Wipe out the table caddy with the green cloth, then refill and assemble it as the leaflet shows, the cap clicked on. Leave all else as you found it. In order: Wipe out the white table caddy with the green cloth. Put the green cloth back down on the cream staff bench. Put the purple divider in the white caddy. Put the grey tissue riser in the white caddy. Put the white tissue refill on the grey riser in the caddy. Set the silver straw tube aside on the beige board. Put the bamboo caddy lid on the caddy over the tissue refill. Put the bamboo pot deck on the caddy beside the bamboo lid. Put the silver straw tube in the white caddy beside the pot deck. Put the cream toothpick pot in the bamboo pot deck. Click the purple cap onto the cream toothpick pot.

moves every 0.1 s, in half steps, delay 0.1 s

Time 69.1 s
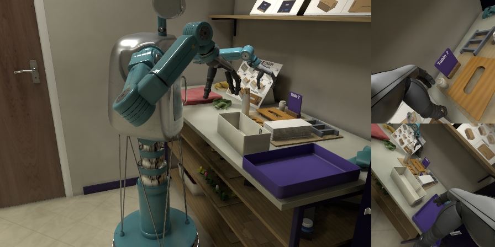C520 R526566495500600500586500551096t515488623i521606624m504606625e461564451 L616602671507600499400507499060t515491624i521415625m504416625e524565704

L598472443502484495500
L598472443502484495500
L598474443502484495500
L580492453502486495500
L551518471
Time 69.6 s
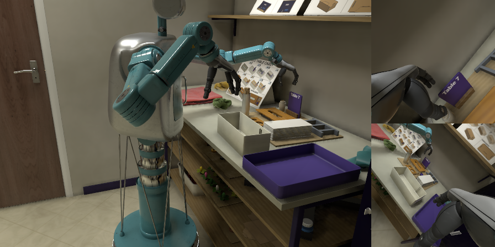C520 R526567495500600499586501551096t515488623i521606624m504606625e461564451 L642595657510599501402510484060t515491624i521415625m504416625e546565679

L524530490501496497500
L508522499
L504508499
L502502499
hold
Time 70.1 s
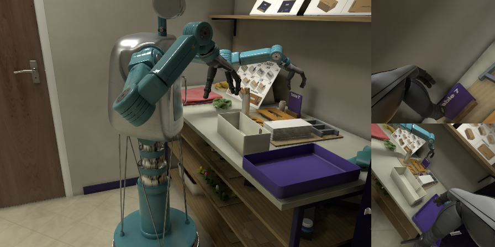C520 R526566495500600500586500551096t515488623i521606624m504606625e461564451 L649599653511599502403511480060t515491624i521415625m504416625e551564670

hold
L501522493501494497500t500497500i500503500m500503500
L506546487501488497500t500491500i500509500m500508500
L506566489502490499500t500487500i500513500m500512500
L503570497t500488500i500512500m500512500
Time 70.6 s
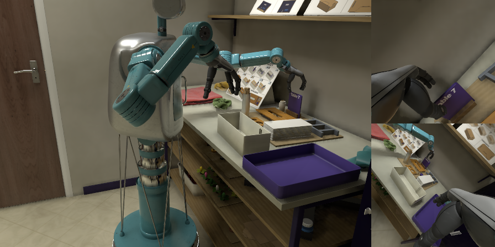C520 R526566495500600500586500551096t515488623i521606624m504606625e461564451 L649603652512599503404513476055t515488624i521418625m504418625e551566668

L500562500t500490500i500511500m500511500
L500546500t500499500i500501500m500501500
L500536500t501487497i500508498m500504499
L500532500t500499500i500502500m500502500
L500522500t500498500
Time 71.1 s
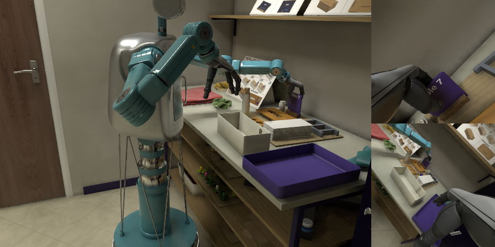C520 R526567495500600500586500551096t515488623i521606624m504606625e461564451 L650617651512599504404513474029t515475624i521431625m504430625e550572665

Lt500494499i500504500m500503500
Lt500501501i500500501m500501501
Lt500493499i500504499m500503499
L500500500t500504501i500498500m500499500
Li500498500m500499500
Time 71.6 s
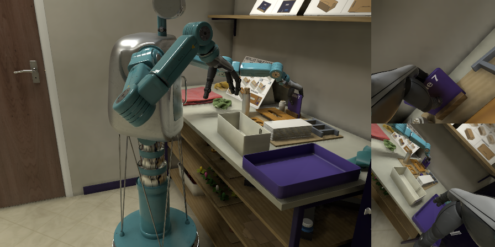C520 R526567495500600500586500551096t515488623i521606624m504606625e461564451 L650620651512599504404513474018t515469624i521436625m504435625e550573664

hold
Lt500497501i500503501m500504501
Lm500505500
Lt500495500i500505500m500505500
Lt500494500i500506500m500506500
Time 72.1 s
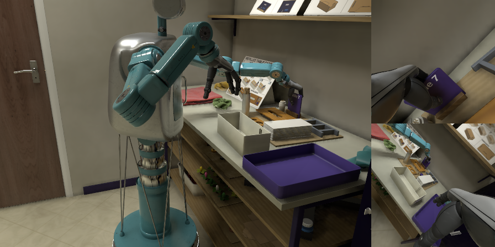C520 R526567495500600500586500551096t515488623i521606624m504606625e461564451 L650620651512599504404513474016t516469625i521437626m504437625e550573664

Lt500495500i500506500m500505500
Lt500495500i500506500m500505500
Lt500495500i500506500m500506500
Lt499495500i500506500m500505500
Lt500500499i500501499
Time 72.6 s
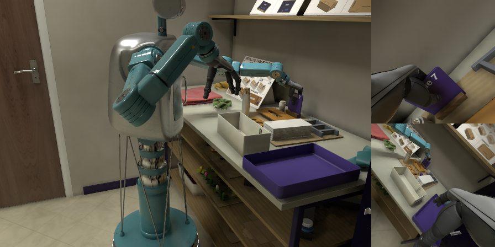C520 R526567495500600500586500551096t515488623i521606624m504606625e461564451 L650620651512599504404513474004t516463625i521445626m504445626e550573664

Lt500491497i500506497m500502498
Lt502483493i500510495m500504497
Lt502477491i499513494m500505496
Lt502479492
hold
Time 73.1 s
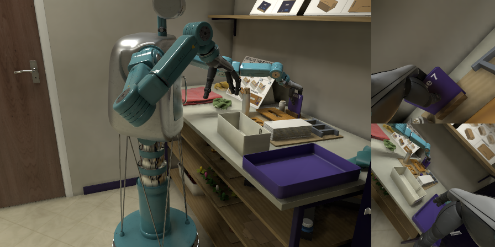C520 R526567495500600500586500551096t515488623i521606624m504606625e461564451 L650620651512599504404513474001t515462624i521446625m504446625e550573664

Li499513495
Lm501506497
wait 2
L500472500
L497442497e503476518
L487420484500502500500e500472528
L473416470500508500500e497478531
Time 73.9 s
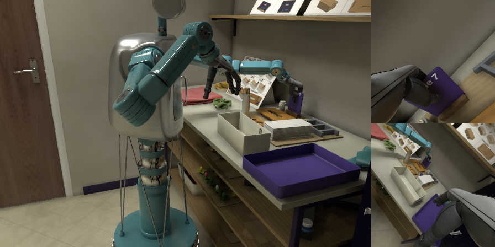C520 R526567495500600500586500551096t515488623i521606624m504606625e461564451 L650615651512599503404513474001t515461624i520446626m504445625e551571666

L458432450500522500500e489490537
L446454435500532500500
L435476423499538503500
L430486416499540503500
L428488412501540502500
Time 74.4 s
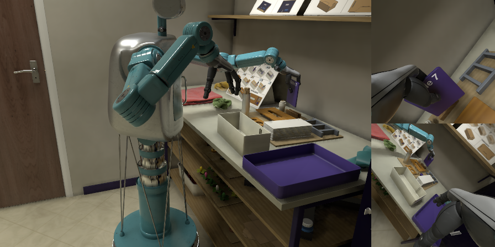C520 R526566495500600500586500551096t515488623i521606624m504606625e461564451 L638600637513599501401513494001t515461624i520446626m504445625e547569675

L427490411501538502500
L427490411499538503500
L427490411498540501500e498504501
L427490411498540501500e502500495
L427490411499540503500
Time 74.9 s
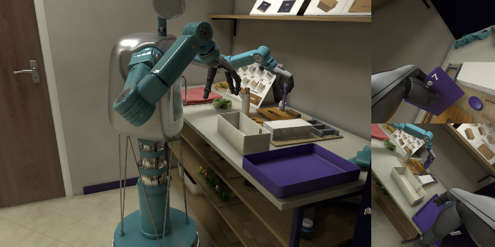C520 R526567495500600500586500551096t515488623i521606624m504606625e461564451 L620597614513599497405513528001t515461624i520446626m504445625e545571677

L427490411499540503500
L427488411498538501500
L427488411500538500500
L428488412500538500500
L428488412501538502500
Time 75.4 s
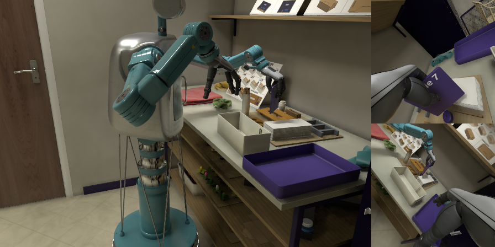C520 R526567495500600500586500551096t515488623i521606624m504606625e461564451 L601594591511599493420513559001t515461624i520446626m504445625e547573671

L428488412499538503500
L428488412498540501500
L430488412500540500500e518494448
L430488412500538500500e517490441
L430490412500538500500
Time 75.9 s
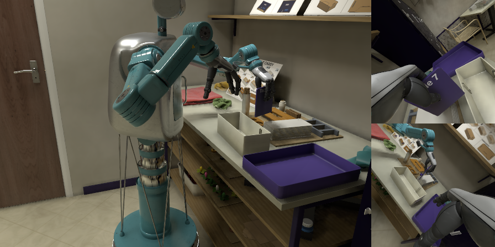C520 R526567495500600500586501551096t515488623i521606624m504606625e461564451 L582591568507599490446512583001t515461624i520446626m504445625e552573659

L429492414498538501500
L435500423499536503500
L457516446500524500500
L478530472500512500500
L492528490
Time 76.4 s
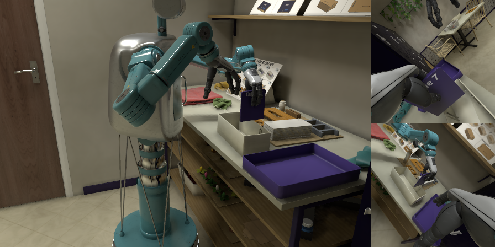C520 R526567495500600500586500551096t515488623i521606624m504606625e461564451 L566591547503599488473512596001t515461624i520446626m504445625e554572643

L499514498
hold
L500500500
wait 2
L499508503500502504500
L498516505500504506500
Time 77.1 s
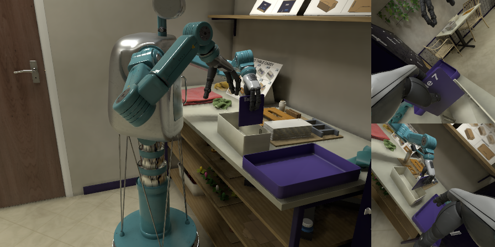C520 R526567495500600500586500551096t515488623i521606624m504606625e461564451 L565595546503599488475512596001t515461624i520446626m504445625e553574643

L500522504t503481492m500505498
L499522503501500502500
L500522500
L500520500
L500514500
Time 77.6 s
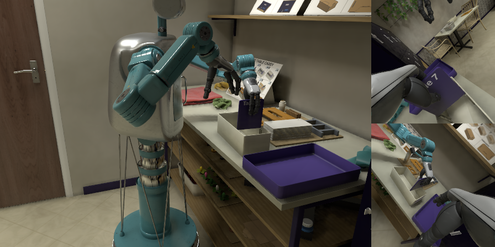C520 R526567495500600500586500551096t515488623i521606624m504606625e461564451 L565600547500599489476511596001t515461624i520446626m504445625e552577644

hold
hold
L500498500503500497500
L500490500505500496500
L500496500503500497500
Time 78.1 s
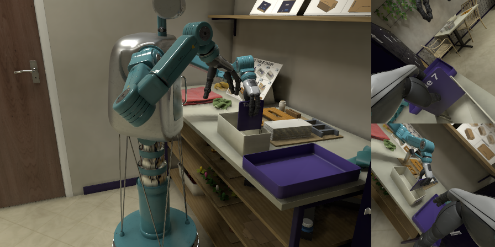C520 R526567495500600500586500551096t515488623i521606624m504606625e461564451 L565601547501599489476511596001t515461624i520446626m504445625e552577644

L500508500
L500512500
hold
hold
L500496500498500501500
L499490503
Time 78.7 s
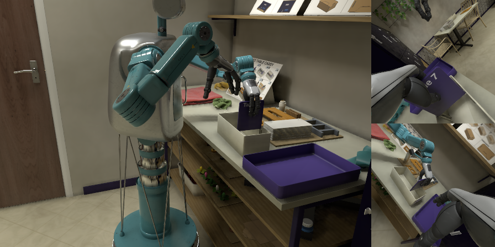C520 R526566495500600500586500551096t515488623i521606624m504606625e461564451 L565601546502599490476510596001t515461624i520446626m504445625e552577643

L498496501498500501500
L500508500
L500512500t503482493i499515494m500506497
hold
hold
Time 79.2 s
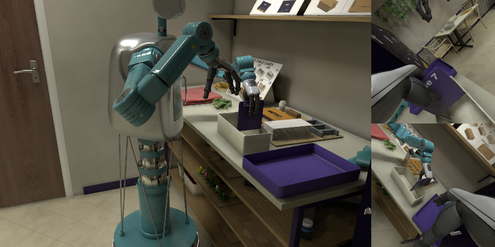C520 R526566495500600500586500551096t515488623i521606624m504606625e461564451 L565601547502599488476512596001t515461624i520446626m504445625e551578644

L501496497
L503490497501498502500
L501496497
L499508498
L500512500
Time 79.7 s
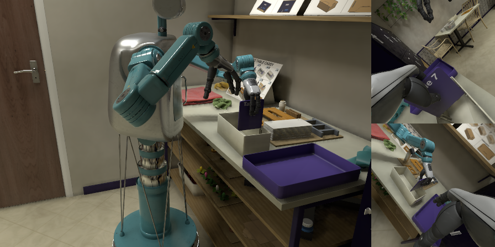C520 R526567495500600500586500551096t515488623i521606624m504606625e461564451 L565600546501599489475511596001t515461624i519446626m504445625e552577643

hold
hold
L500502500
hold
hold
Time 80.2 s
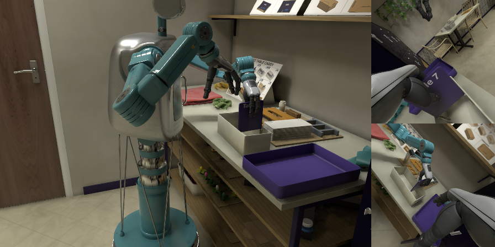C520 R526566495500600500586500551096t515488623i521606624m504606625e461564451 L565601546501599489475511596001t515461624i519446626m504446625e551578643

hold
L500522500
L500544500
L503558501
L501570502
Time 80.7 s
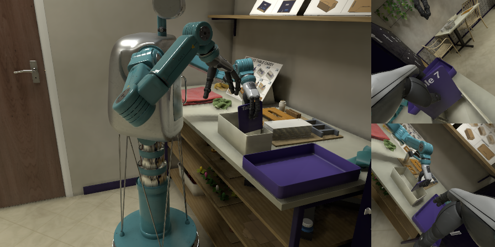C520 R526566495500600500586500551096t515488623i521606624m504606625e461564451 L565604546502599488475512596000t516461624i519446626m504446625e551579644

L501574502t501482493i501515493m501505498
L501584502t500480492i501513494m501505498
L506502498500500500500
L504502499
hold
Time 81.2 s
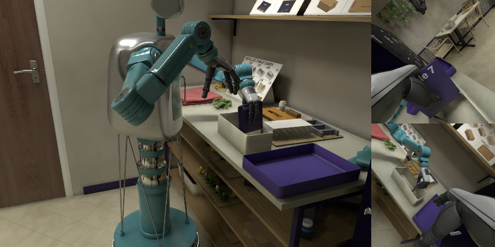C520 R526566496500600499586500551096t515488623i521606624m504606625e461564451 L565608546504599487476514596001t517462624i521447625m504447625e549582644

hold
hold
hold
L498502501
L498500501
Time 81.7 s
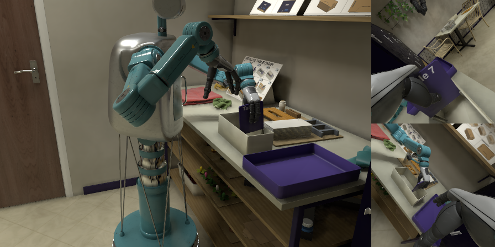C520 R526566495500600500586500551096t515488623i521606624m504606625e461564451 L566608545504599486476514596001t517462624i521446625m504447625e549582644

L499498498501502502500
L499498498499506503500
L502500499498506505500
L504502500497502508500
L507506501497500510500
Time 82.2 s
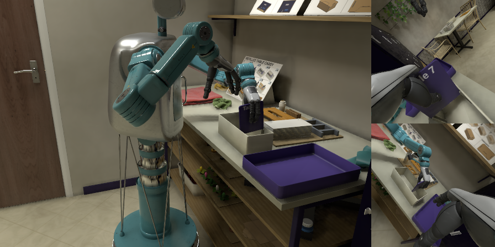C520 R526566495500600500586500551096t515488623i521606624m504606625e461564451 L566607545501599486478514596001t517462624i521446625m504447625e549582644

L507508501496500512500
L508512503496500512500
L506518504496500512500
L506522504499498513500
L508524503499498513500
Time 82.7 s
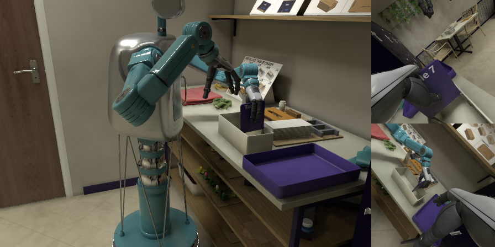C520 R526566495500600500586500551096t515488623i521606624m504606625e461564451 L566607545495598482477516596001t517462624i521446625m504447625e549582644

hold
hold
hold
L501518504
L501508502
L500500500
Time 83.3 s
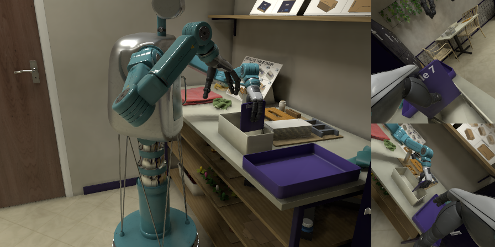C520 R526567495500600500586500551096t515488623i521606624m504606625e461564451 L567606545493598482477516596001t517462624i521446625m504447625e549582644

L500494500
L499492503493502505500
L497494503490504502500
L498498505
hold
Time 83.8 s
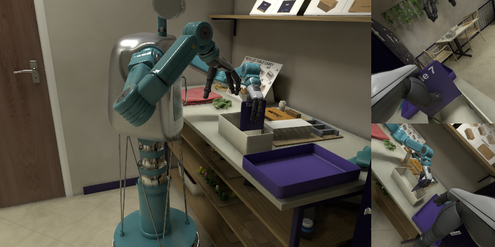C520 R526566495500600500586500551096t515488623i521606624m504606625e461564451 L566605545490597479478518596001t517462624i521446625m504446625e549582645

L500498500498500501500
hold
hold
L500500500499498498500
L499500498
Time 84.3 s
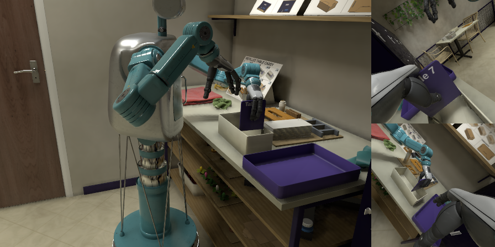C520 R526566495500600500586500551096t515488623i521606624m504606625e461564451 L566605546490597478478519595001t517462624i521446625m504446625e549583646

L499500498499498498500
hold
L500504500
L501506502
L501508502
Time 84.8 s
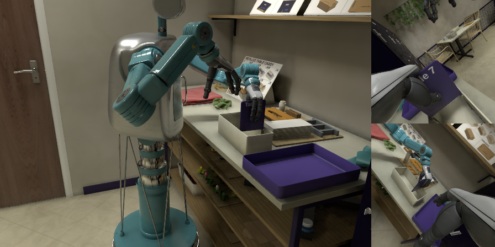C520 R526566495500600500586500551096t515488623i521606624m504606625e461564451 L566606545491597477477520595001t517462624i521446625m504446625e549583646

L500508500
L500512500
L500514500
hold
hold
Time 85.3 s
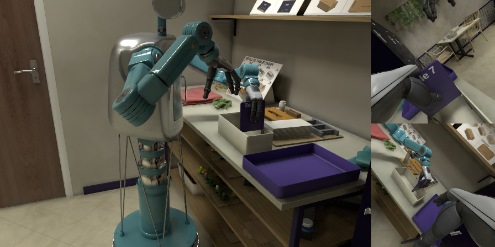C520 R526566495500600500586500551096t515488623i521606624m504606625e461564451 L566606545492597477477521595001t517462624i521447625m504446625e548584646

L503512501
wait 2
L503506501
L503500501
L502496499m500506497
L500494500
hold
